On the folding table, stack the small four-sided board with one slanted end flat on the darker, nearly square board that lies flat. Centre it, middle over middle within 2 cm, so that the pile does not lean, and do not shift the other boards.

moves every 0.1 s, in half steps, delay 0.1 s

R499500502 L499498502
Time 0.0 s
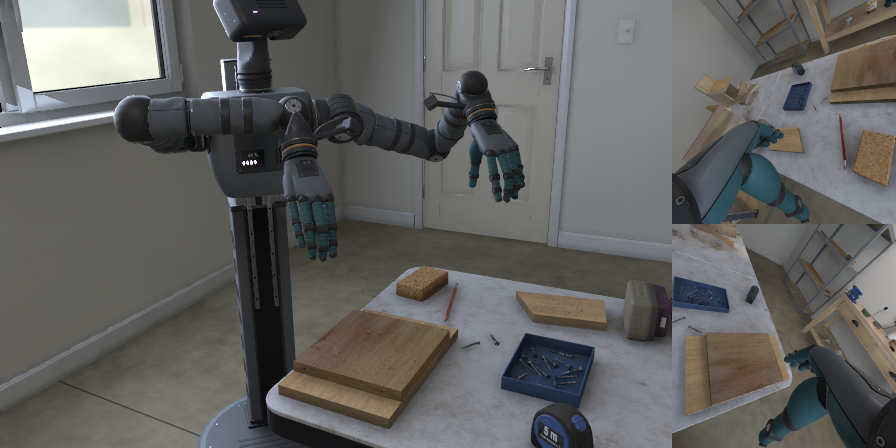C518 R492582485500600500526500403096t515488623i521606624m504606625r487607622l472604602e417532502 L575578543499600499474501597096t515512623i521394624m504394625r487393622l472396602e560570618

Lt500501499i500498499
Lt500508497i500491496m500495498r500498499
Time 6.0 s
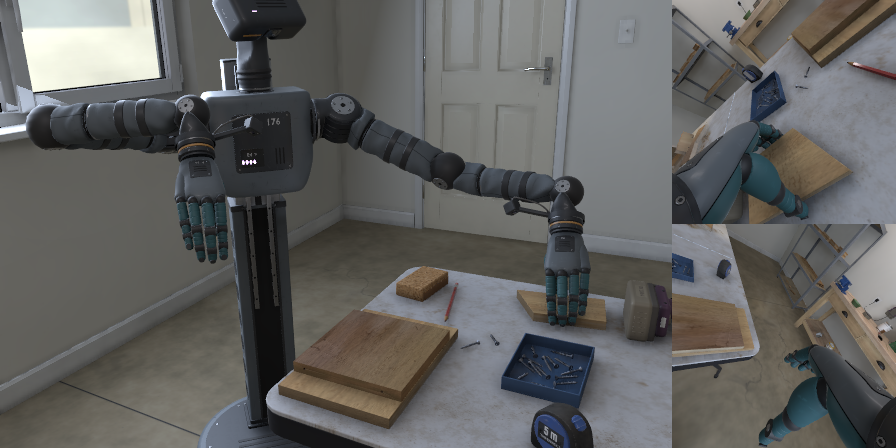C518 R450579480500600500526500403096t515488623i521606624m504606625r487607622l472604602e375535512 L601626505505600495536503593094t515509624i521399625m504400625r488400621l472401605e559574569

Lt500487502i500511502m500504500r500502500
Lt500474503i500519503m500507500r500503501
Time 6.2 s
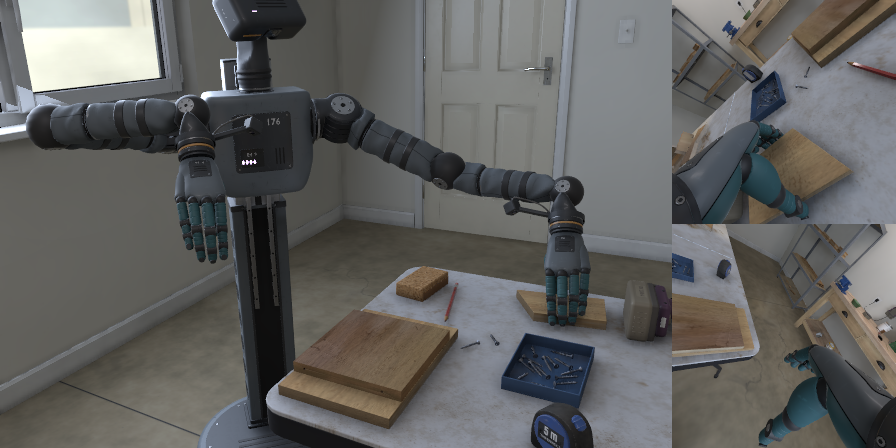C518 R450579480500600500526500403096t515488623i521606624m504606625r487607622l472604602e375535512 L601626505505600495536503593096t515510624i521396624m504401625r488401621l472403606e559574569

Lt500471503i500515502m500508500r500504501
L496498502t500468504i500519501m500512500r500505501l500501501
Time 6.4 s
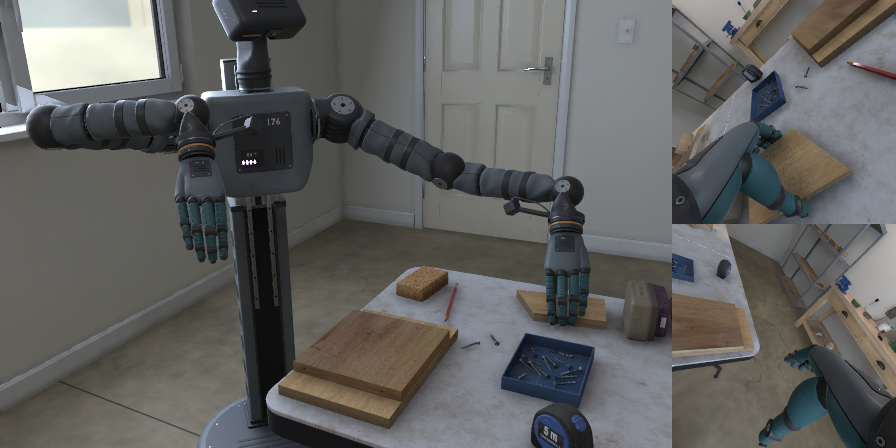C518 R450579480500600500526500403096t515488623i521606624m504606625r487607622l472604602e375535512 L601626505505600495536503593091t515508624i521402626m504401625r488401622l472404607e559574569

Lr500504501l500504502
Lt500469503m500512500
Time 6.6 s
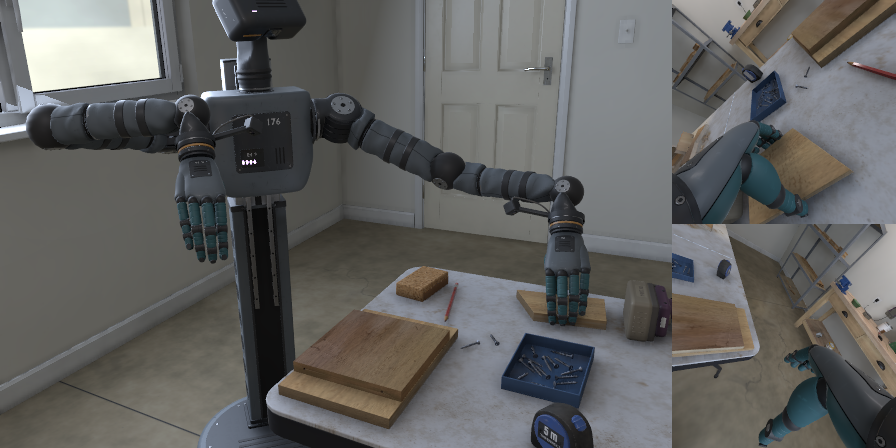C518 R450579480500600500526500403096t515488623i521606624m504606625r487607622l472604602e375535512 L601626505505600495536503593091t515508624i521402625m504402625r488401622l472404607e559574569

Li500517501r500503500
hold
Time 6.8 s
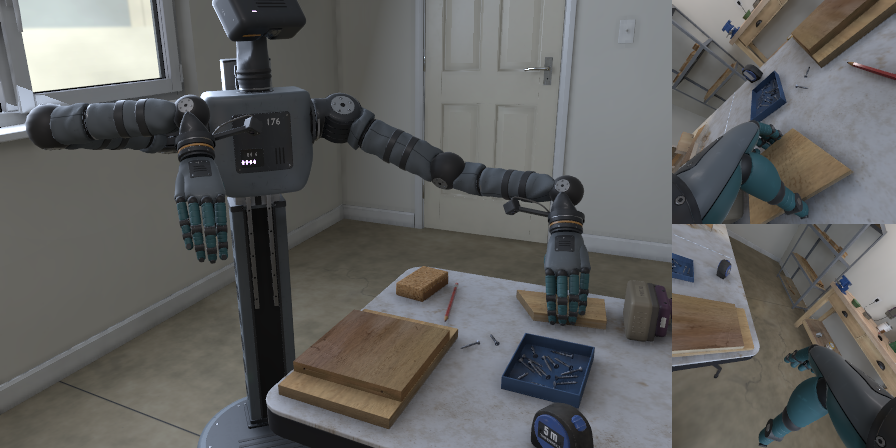C518 R450579480500600500526500403096t515488623i521606624m504606625r487607622l472604602e375535512 L601626505505600495536502593091t515508624i521402625m504402625r487401622l472408608e559574569

hold
L497478503
L499456502r500505501
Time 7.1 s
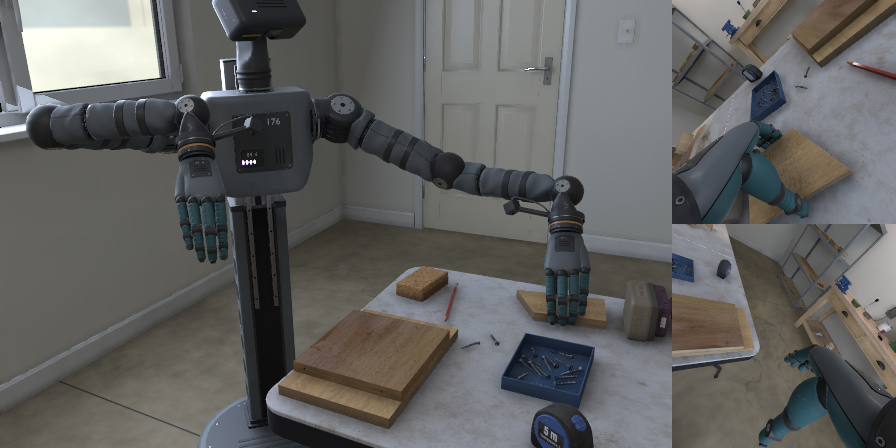C518 R450579480500600500526500403096t515488623i521606624m504606625r487607622l472604602e375535512 L601625505505600496536502593091t515508624i521402625m504402625r487401621l472408608e559574569

L499438502497500500500
L496436502
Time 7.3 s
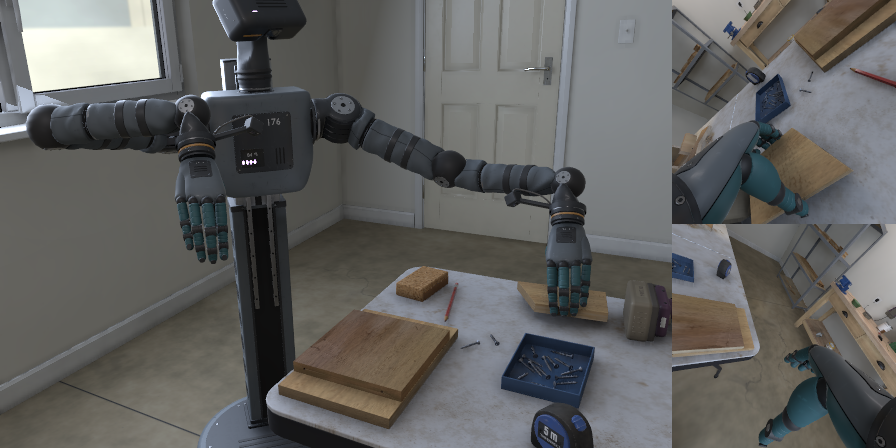C518 R450579480500600500526500403096t515488623i521606624m504606625r487607622l472604602e375535512 L601620504505600495536503593091t516508624i521402625m504402625r487401622l472408608e560573570

L497458503
hold
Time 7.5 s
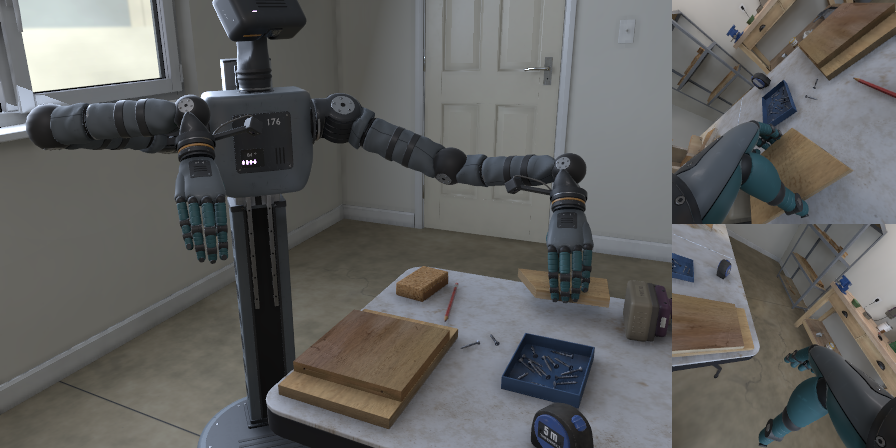C518 R450579480500600500526500403096t515488623i521606624m504606625r487607622l472604602e375535512 L601613504505600494536504593091t516508624i521402625m504402625r487401622l472408608e561572571

Lt498469503r501504500
hold
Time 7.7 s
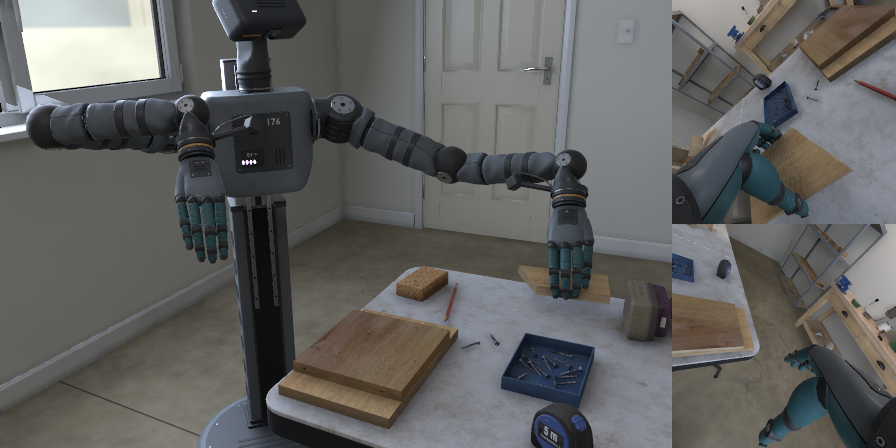C518 R450579480500600500526500403096t515488623i521606624m504606625r487607622l472604602e375535512 L601613504505600494536503593091t516508624i521402625m504402625r487401622l472408608e561572571

L493496499
L477486493500502500500
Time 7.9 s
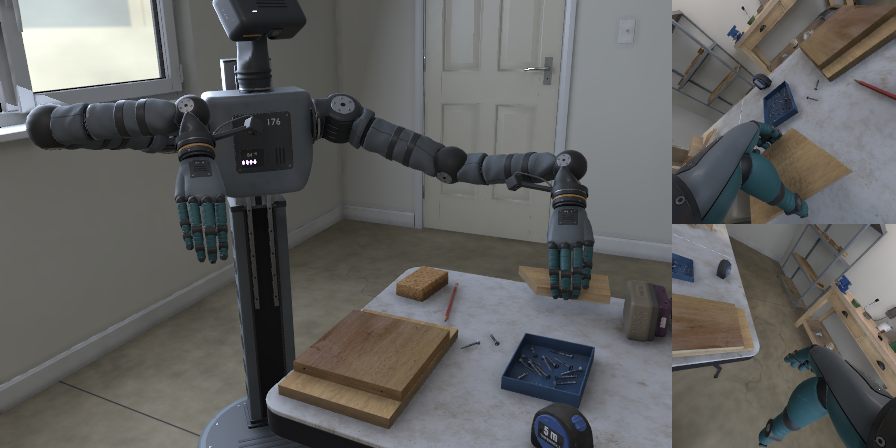C518 R450579480500600500526500403096t515488623i521606624m504606625r487607622l472604602e375535512 L601613504505600494536504593091t515508624i521402625m504402625r488401621l472408608e561572571

L456478486
L436470476500504500500
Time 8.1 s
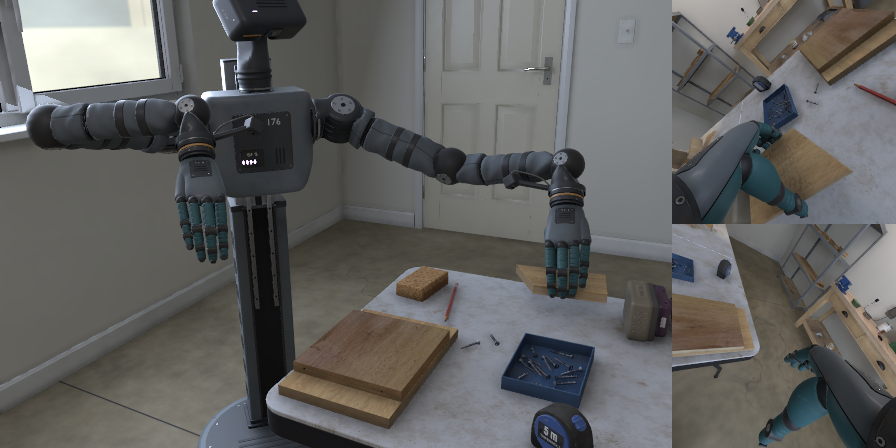C518 R450579480500600500526500403096t515488623i521606624m504606625r487607622l472604602e375535512 L598611503505600494537503593091t515508624i521402625m504402625r488401621l472408608e561572571

L421468469500504500500
L411470462500504500500
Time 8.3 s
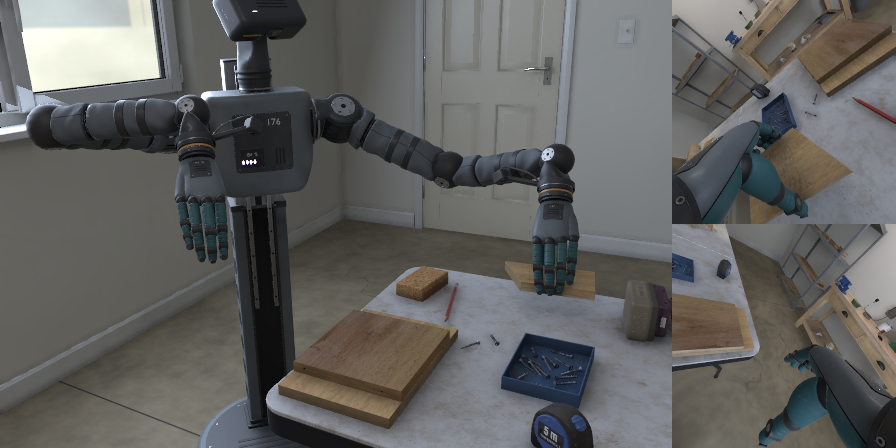C518 R450579480500600500526500403096t515488623i521606624m504606625r487607622l472604602e375535512 L591608500505600494538503592091t515508624i521402625m504402625r488401621l472408608e560575573

L404476461500506500500
L401484462500506500500
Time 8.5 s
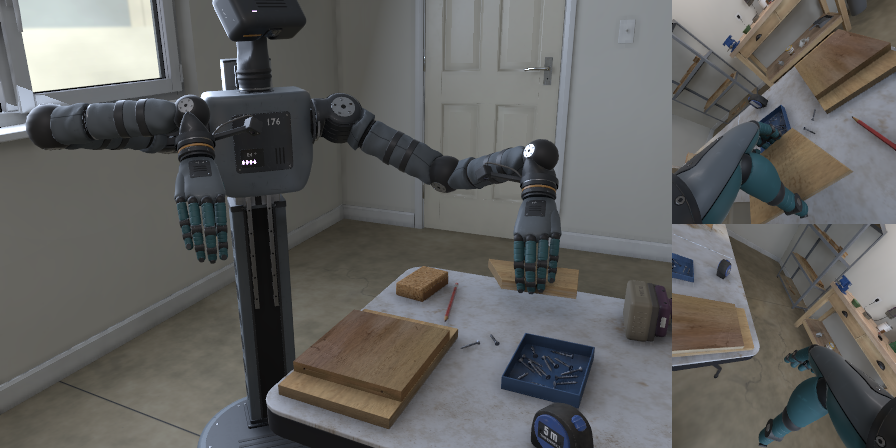C518 R450579480500600500526500403096t515488623i521606624m504606625r487607622l472604602e375535512 L581605495505600495540503592091t515508624i521402625m504402625r488401621l472408608e559577573

L401488462502504501500
L402492460502504501500
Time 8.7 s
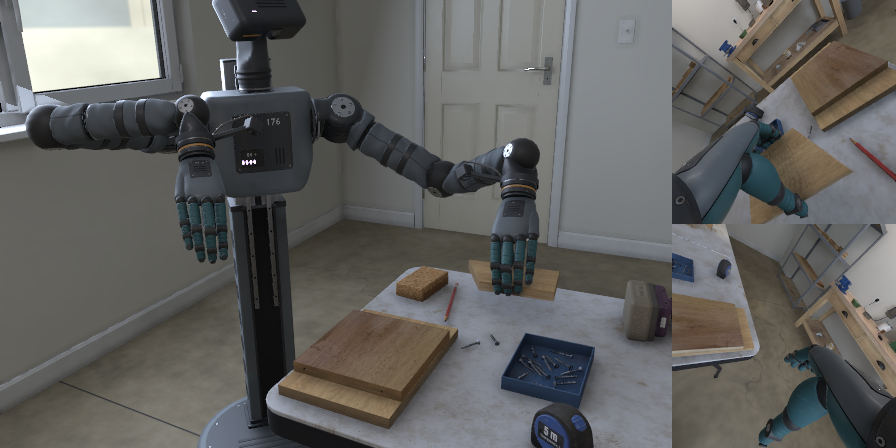C518 R450579480500600500526500403096t515488623i521606624m504606625r487607622l472604602e375535512 L570604491505600495541503591091t515508624i521402625m504402625r488401621l472408608e557579571

L402496460500506500500
L404498461500506500500
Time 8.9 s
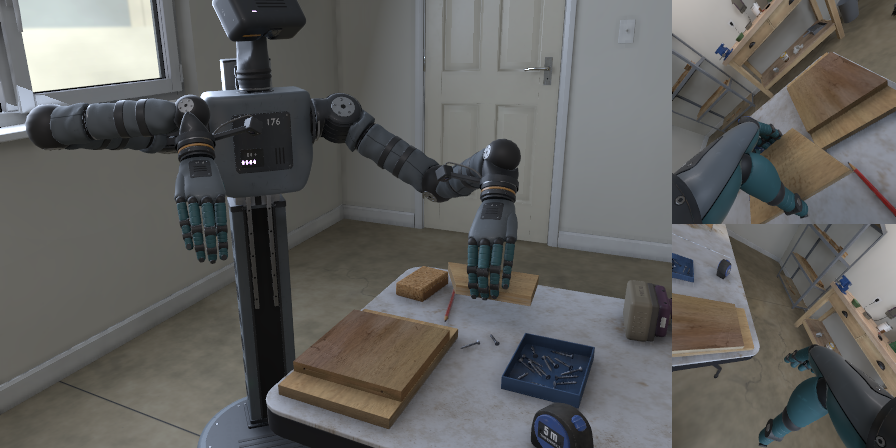C518 R450579480500600500526500403096t515488623i521606624m504606625r487607622l472604602e375535512 L559603486505600496543502590091t515508624i521402625m504402625r488401621l472408608e555581568

L404496461500506500500
L405496463500506500500
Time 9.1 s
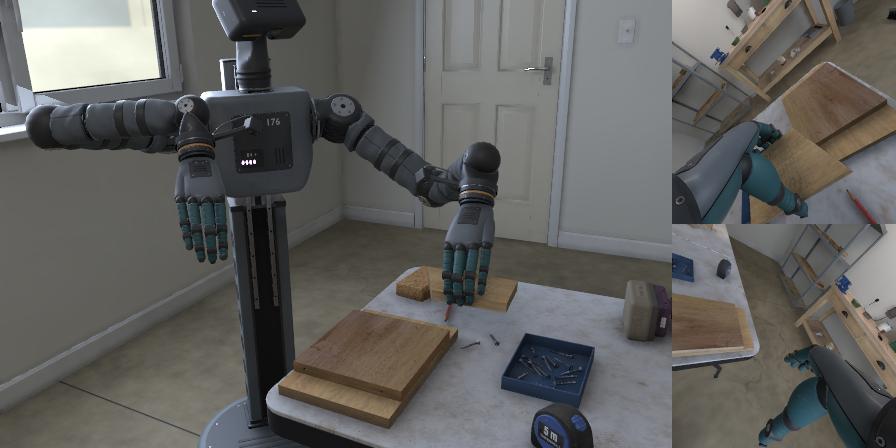C518 R449579480500600500526500403096t515488623i521606624m504606625r487607622l472604602e376535512 L549603481505600496545502589091t515508624i521402625m504402625r488401621l472408608e552583564

L404498464500506500500
L402500463
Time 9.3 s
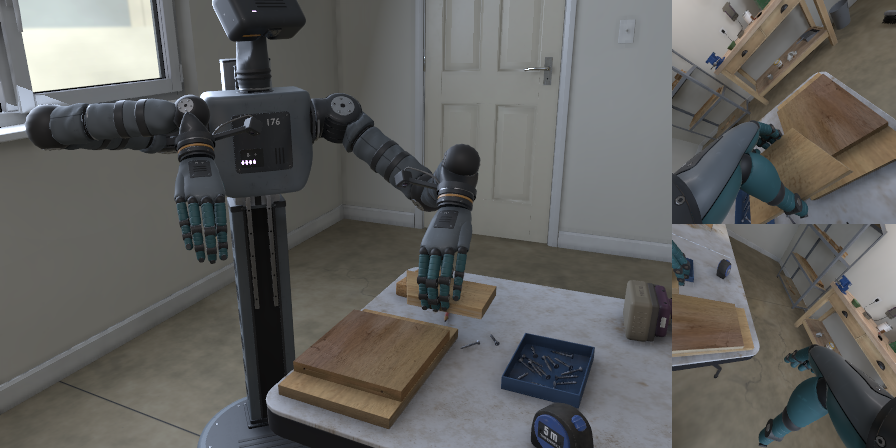C518 R449579480500600500526500403096t515488623i521606624m504606625r487607622l472604602e375535512 L538603477505600496547501588091t515508624i521402625m504402625r488401621l472408608e548583559

L405502463500504500500
L415510466500506500500
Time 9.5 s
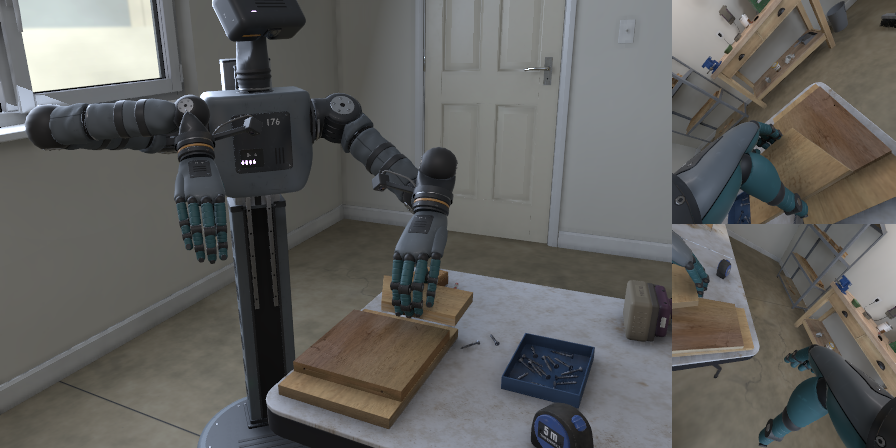C518 R449579480500600500526500403096t515488623i521606624m504606625r487607622l472604602e375535512 L527603473505600496548501588091t515508624i521402625m504402625r488401621l472408608e544584554

L426520470
L440532477500502500500
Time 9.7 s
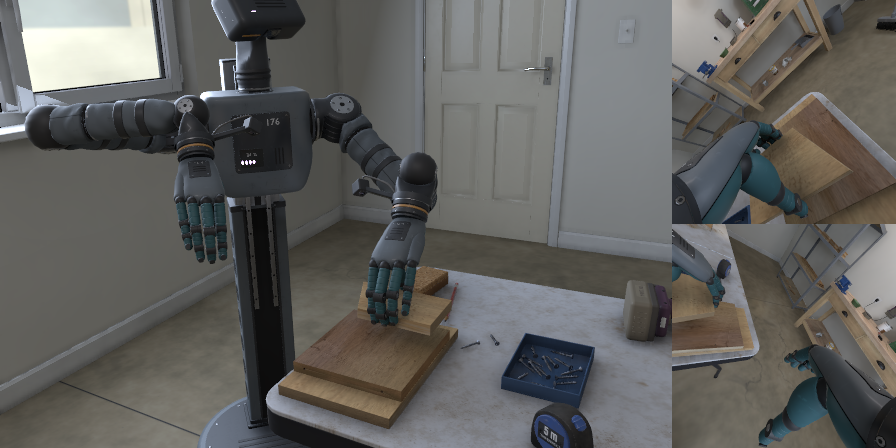C518 R449579480500600500526500403096t515488623i521606624m504606625r487607622l472604602e375535512 L518605468505600497550500587091t515508624i521402625m504402625r488401621l472408608e539584550

L456538486
L474540493i499518501m501512500r500505501
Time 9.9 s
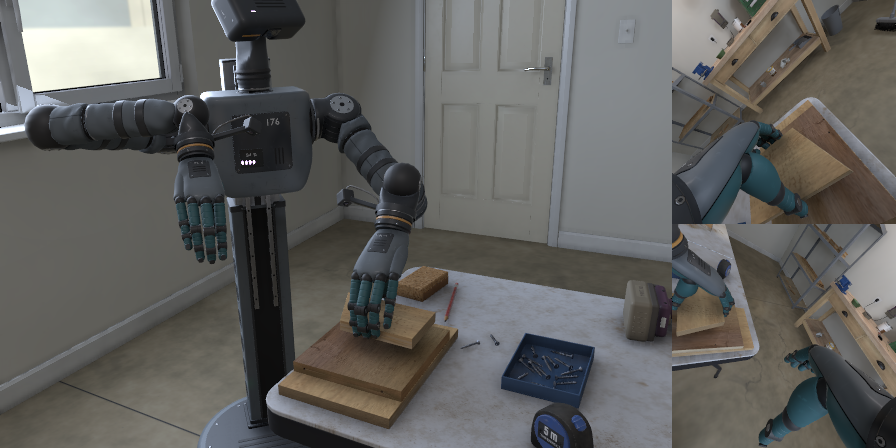C518 R449579480500600500526500403096t515488623i521606624m504606625r487607622l472604602e375535512 L514608466505600497550500586091t515508624i521402625m504402625r488401621l472408608e535585547

L489538498
L497528500497502500500
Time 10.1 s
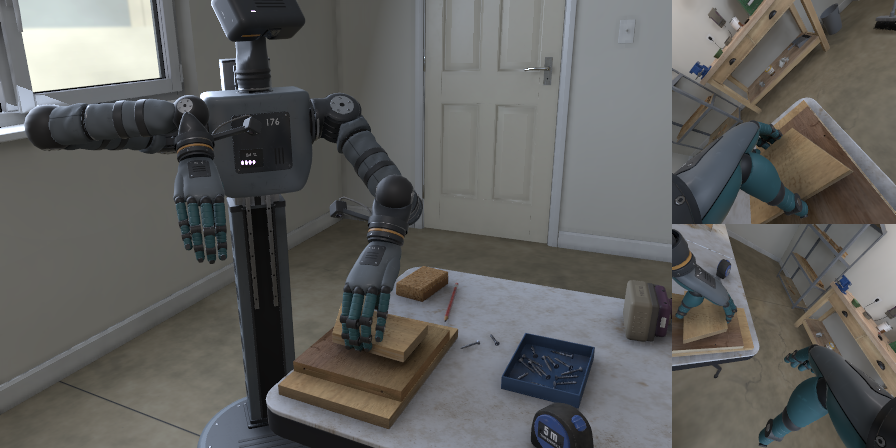C518 R449579480500600500526500403096t515488623i521606624m504606625r487607622l472604602e375535512 L510614465505600497550500586091t515508624i521402625m504402625r488401621l472408608e533587547

L500518500
L500508503500500500500
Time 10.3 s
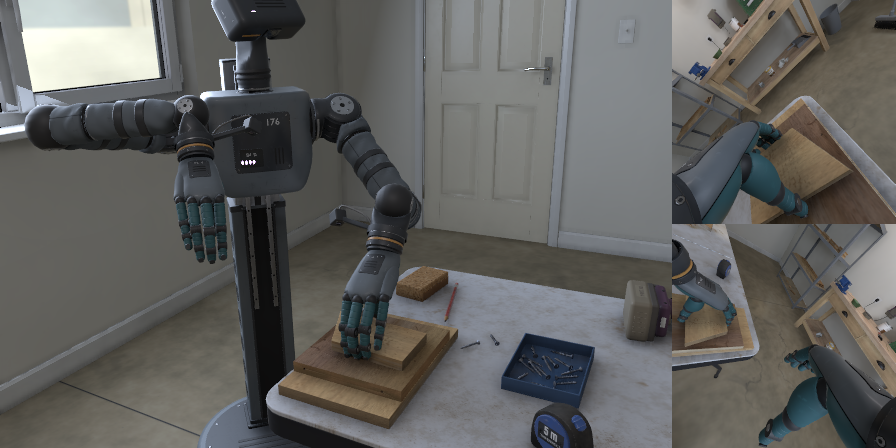C518 R449579480500600500526500403096t515488623i521606624m504606625r487607622l472604602e375535512 L510616465505600496551501586091t515508624i521402625m504402625r488401622l472408608e532588548

hold
L500500503
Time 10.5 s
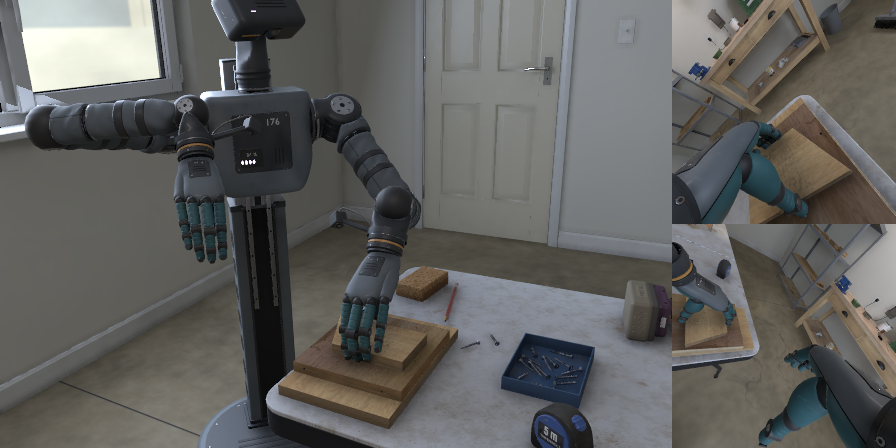C518 R449579480500600500526500403096t515488623i521606624m504606625r487607622l472604602e375535512 L510617465505600496551501586091t515508624i521402625m504402625r488401622l472408608e532589548

hold
Lt500477503i499513501m500509500r500503501
Lt500492502i500504501m500503500r500501500
L500498503t500501500i500499500m500499500r500499500
Lt500501500i500499500m500499500r500499500l500499499
L500496503t500501500i500499500m500498500r500498500l500498499
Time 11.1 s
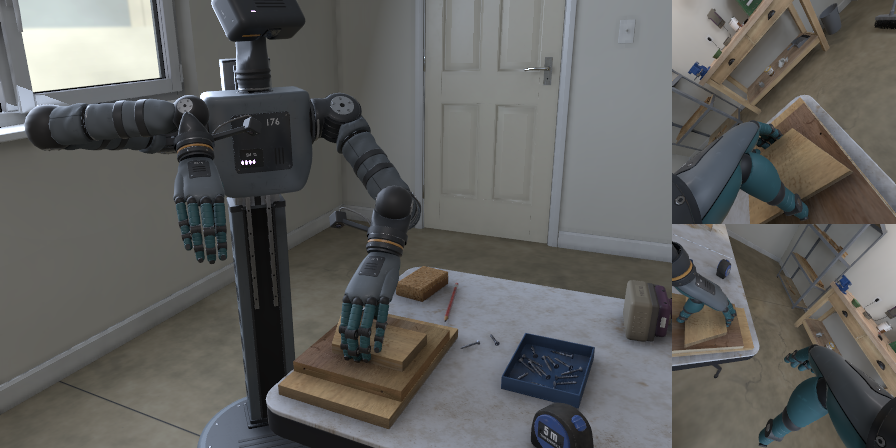C518 R449579480500600500526500403096t515488623i521606624m504606625r487607622l472604602e375535512 L510617465505600496551501586095t514511623i521401625m504400625r488400621l472408608e532589548

L500494503t500501500i500498500m500498500r500497500l500496499
L500490503t500504498i500494499m500493500r500494500l500495498
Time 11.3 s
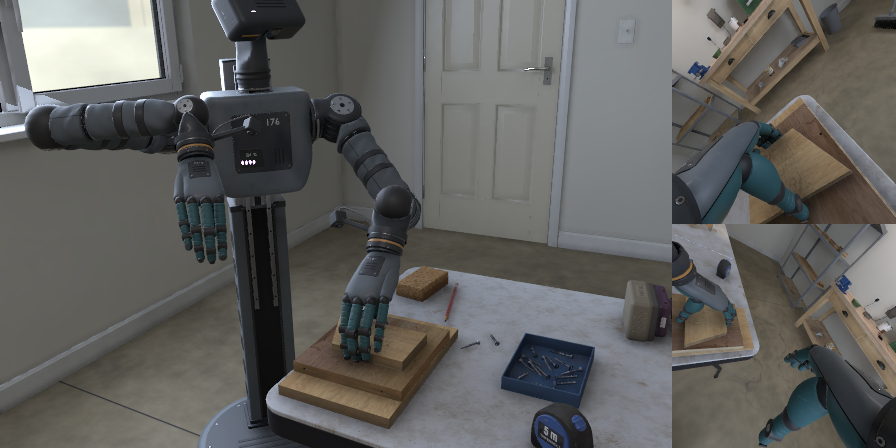C518 R449579480500600500526500403096t515488623i521606624m504606625r487607622l472604602e375535512 L510617465505600496551501586096t514511623i521400624m504399625r488399622l472407608e532589548

L500476503t500511494i500487496m500489497r500489497l501490495
L500460503t500514493i500485493m500486494r500488495l501485491
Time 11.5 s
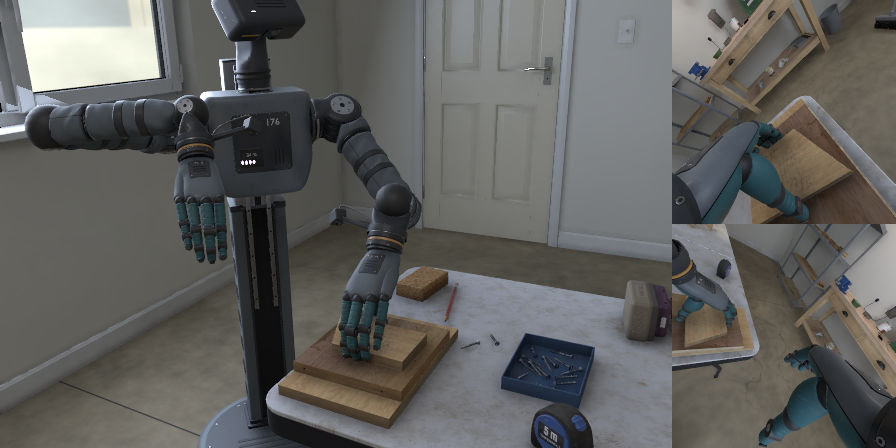C518 R449579480500600500526500403096t515488623i521606624m504606625r487607622l472604602e375535512 L510615465505600496551501586096t515513623i521396624m504395625r487395622l472405607e532588548

L503440505t498509495i500490494r500491495
L508424512t500503499r500494496
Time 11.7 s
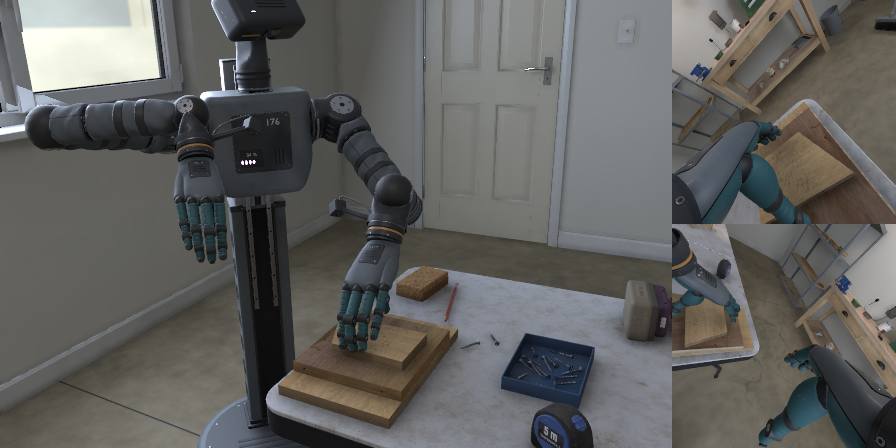C518 R449579480500600500526500403096t515488623i521606624m504606625r487607622l472604602e375535512 L510610465505600496551501586096t515522618i521386620m504387621r487387618l473396602e533587547

L514418523t501499500
L519420533l499496497
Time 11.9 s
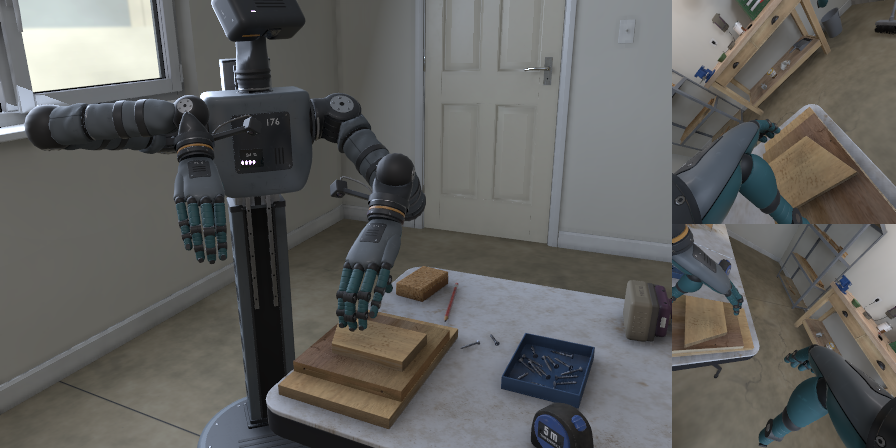C518 R449579480500600500526500403096t515488623i521606624m504606625r487607622l472604602e375535512 L511601466505600496551501586096t514524617i521384618m504384619r487384616l473392600e534584545

L521430534
L519444530
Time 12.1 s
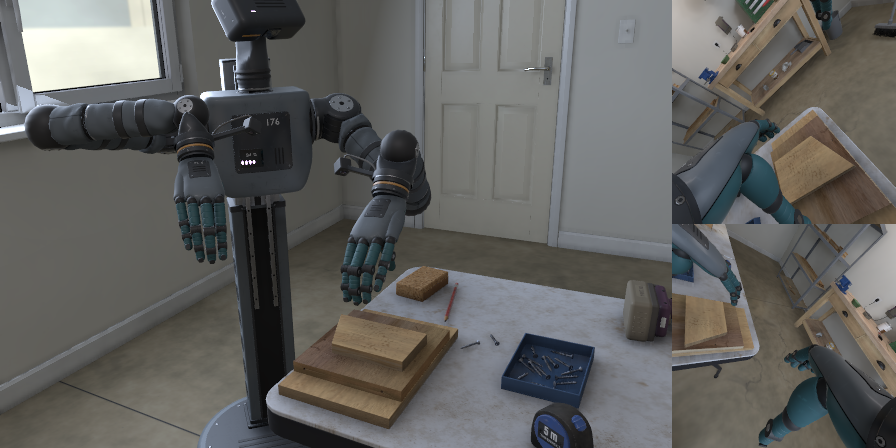C518 R449579480500600500526500403096t515488623i521606624m504606625r487607622l472604602e375535512 L513593470505600496551501586096t515523617i521384617m504383619r487383615l473392599e537581545

L511470518l499496497
L505490507
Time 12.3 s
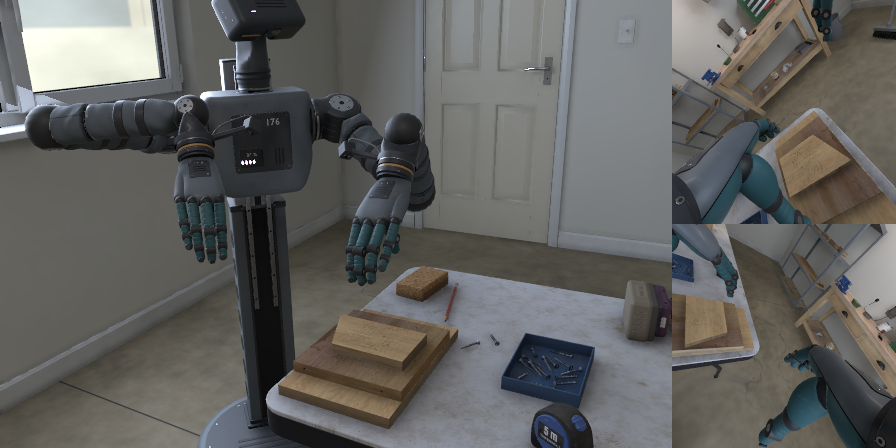C518 R449579480500600500526500403096t515488623i521606624m504606625r487607622l472604602e375535512 L515587473505600496551501586096t515523617i521384617m504383619r487383615l473391599e539579545

hold
Ll499496497
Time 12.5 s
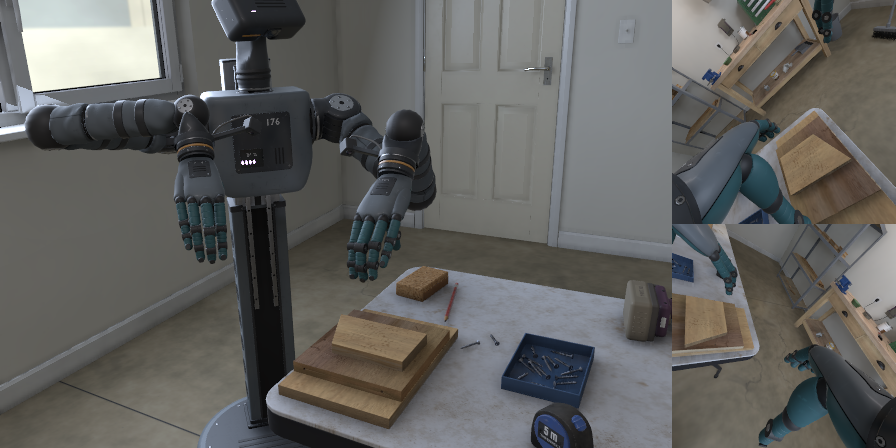C518 R449579480500600500526500403096t515488623i521606624m504606625r487607622l472604602e375535512 L515587473505600496551501586096t515523617i521384617m504383619r487383615l473389598e539578545

hold
hold
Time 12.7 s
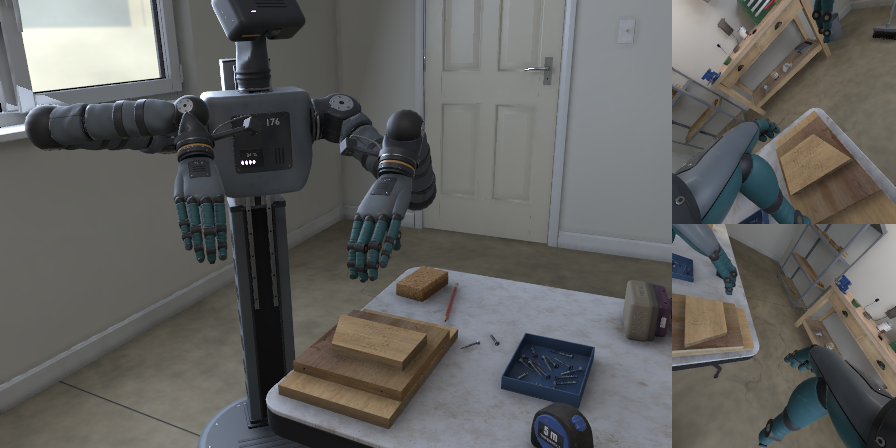C518 R449579480500600500526500403096t515488623i521606624m504606625r487607622l472604602e375535512 L515587473505600496551501586096t515523617i521384617m504383619r487383615l472388597e539578545

L500500503
L502502504
hold
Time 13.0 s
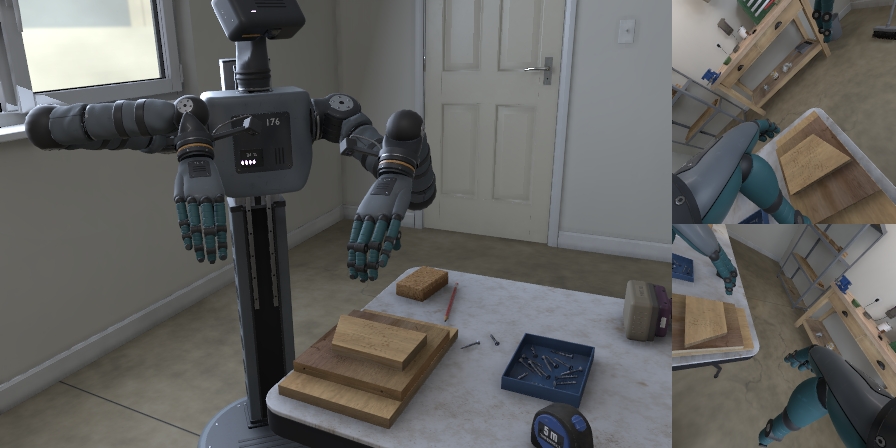C518 R449579480500600500526500403096t515488623i521606624m504606625r487607622l472604602e375535512 L515587473505600496551501586096t515523617i521384617m504383619r487383615l472386595e539578545

hold
hold
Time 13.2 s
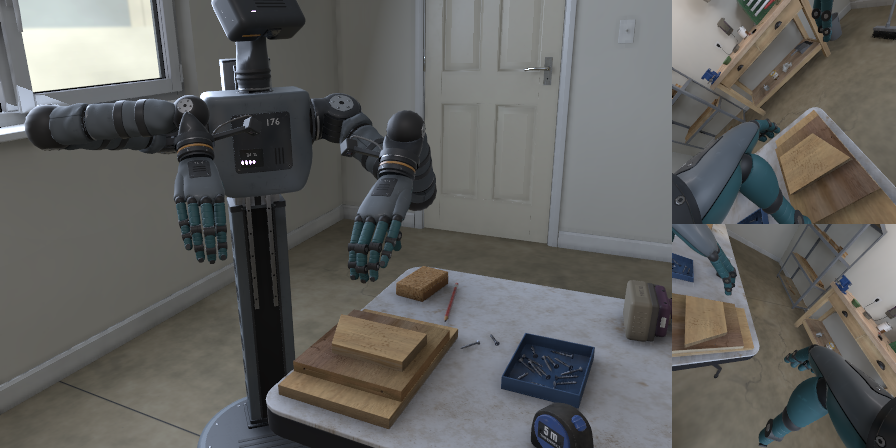C518 R449579480500600500526500403096t515488623i521606624m504606625r487607622l472604602e375535512 L516588473505600496551501586096t515523617i521384617m504383619r487383615l472386595e539579546

hold
hold
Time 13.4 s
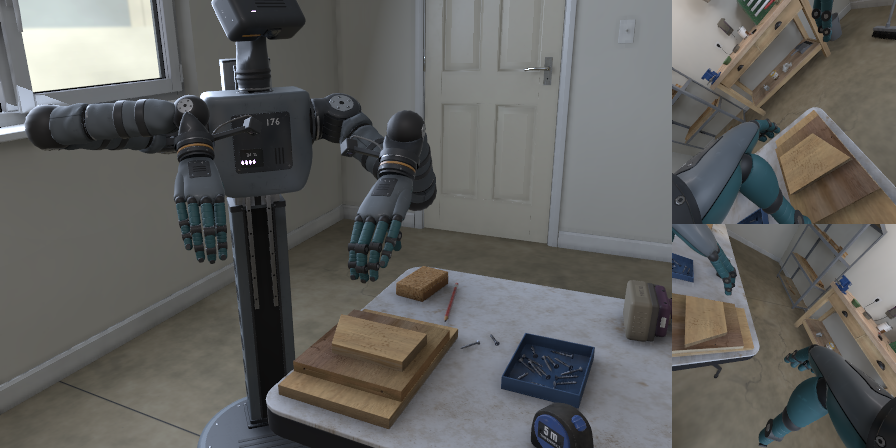C518 R449579480500600500526500403096t515488623i521606624m504606625r487607622l472604602e375535512 L516587473505600496551501586096t515523617i521384617m504383619r487383615l472386595e539579546

hold
hold
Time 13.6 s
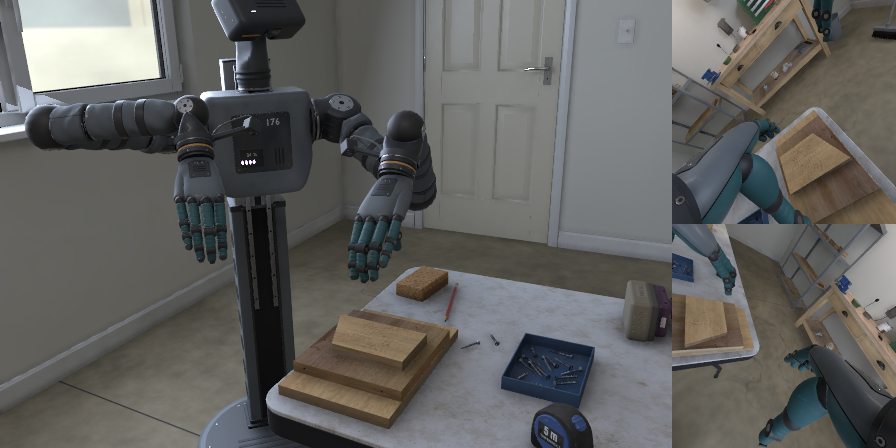C518 R449579480500600500526500403096t515488623i521606624m504606625r487607622l472604602e375535512 L516587473505600496551501586096t515523617i521384617m504383619r487383615l472386595e539579546

hold
hold
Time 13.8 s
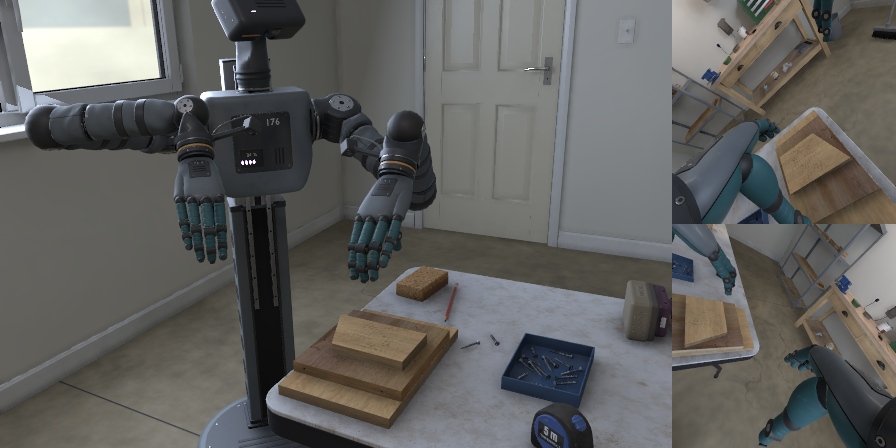C518 R449579480500600500526500403096t515488623i521606624m504606625r487607622l472604602e375535512 L516587473505600496551501586096t515523617i521384617m504383619r487383615l472386595e539579545

done
